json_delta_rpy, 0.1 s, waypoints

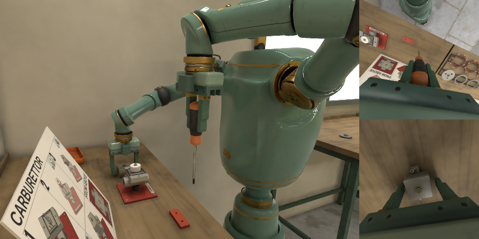R 518 -132 21, 0 0 -100, -98 -18 0, 80. L 369 264 302, 0 0 -100, -34 94 0, 29. Base. Camera 554 780 444, -26 -94 -23, -96 26 3

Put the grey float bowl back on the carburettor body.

{"right": {"position": {"x": 0.0, "y": -0.2, "z": 0.3}, "grip": 0.44}, "left": {"position": {"x": 0.5, "y": 0.2, "z": 0.6}, "rotation": {"roll": -0.2, "pitch": 0.1, "yaw": -0.4}, "grip": 0.00}}
